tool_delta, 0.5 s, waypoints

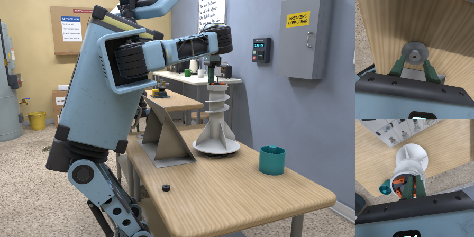R 162 138 1339, 0 100 0, -16 0 99, 8. L -213 453 1579, 6 99 -16, 94 0 35, 48. Base. Camera 494, 0 24 97, 100 1 0

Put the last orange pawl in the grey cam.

R500500502499500501492 L500500500 B500501500
